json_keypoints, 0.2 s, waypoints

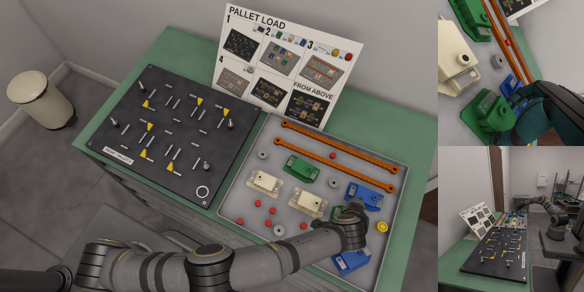R 473 -474 30, 0 -28 -96, 100 0 0, 41, tips 13 7 105, 20 60 106, 6 61 105. Base. Camera 164 -274 869, 36 26 -90, 47 -88 -7
{"arm": {"points": [473.3, -440.8, 145.1, 442.7, -474.2, 29.9, 503.5, -474.3, 29.8], "thumb": [12.8, 7.4, 104.6], "index": [20.4, 60.4, 105.7], "middle": [5.9, 61.3, 105.4]}, "base": [0.0, 0.0, 0.000]}

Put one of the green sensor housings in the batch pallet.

{"arm": {"points": [473.8, -441.7, 167.2, 449.9, -475.1, 52.0, 496.5, -474.9, 51.7], "thumb": [13.7, 25.8, 102.6], "index": [19.1, 49.6, 103.5], "middle": [5.5, 52.6, 103.2]}, "base": [0.3, 0.6, 0.000]}
